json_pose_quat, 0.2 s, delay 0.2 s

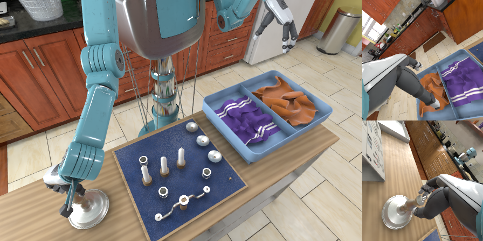R 336 -620 155, 0 0 -100, -88 -48 0, 41, tips 14 18 124, 25 74 125, 6 75 125. L 448 126 372, 0 0 -100, -100 0 0, 96, tips 15 12 123, 21 -106 124, 4 -106 125. Base. Camera 702 -559 713, -46 46 -75, 69 72 2
{"right": {"position": [0.336, -0.620, 0.155], "rotation": [0.000, -0.860, 0.510, 0.002], "gripper": 0.041, "thumb": [0.014, 0.018, 0.124], "index": [0.025, 0.074, 0.125], "middle": [0.006, 0.075, 0.125]}, "left": {"position": [0.448, 0.126, 0.372], "rotation": [0.000, -0.707, 0.707, 0.000], "gripper": 0.096, "thumb": [0.015, 0.012, 0.123], "index": [0.021, -0.106, 0.124], "middle": [0.004, -0.106, 0.125]}, "base": [0.000, 0.000, 0.000]}

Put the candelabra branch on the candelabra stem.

{"right": {"position": [0.342, -0.619, 0.196], "rotation": [0.000, -0.866, 0.500, 0.002], "thumb": [0.015, 0.019, 0.125], "index": [0.024, 0.075, 0.125]}}
